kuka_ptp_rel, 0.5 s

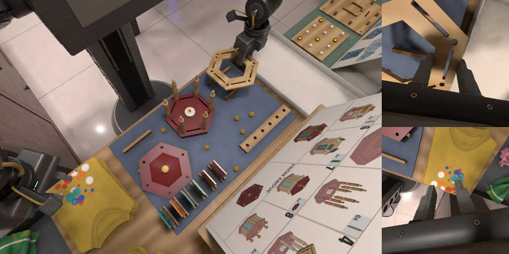R joints 130 53 -125 120 -77 19 117, 441 -379 241, 0 0 -100, 57 -82 0, 31. L joints 108 42 -120 127 -68 0 -8, 423 283 117, 0 0 -100, 0 100 0, 38. Torso joints 728. Base. Camera 666 -186 703, -28 23 -93, 67 74 -1

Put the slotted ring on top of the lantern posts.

R: PTP_REL {A1 0.02, A2 -0.03, A3 0.00, A4 -0.09, A5 -0.03, A6 0.06, A7 -0.07}
L: PTP_REL {A1 9.21, A2 0.13, A3 3.64, A4 2.08, A5 -3.68, A6 10.58, A7 2.50}
L: GRIP(0.0)
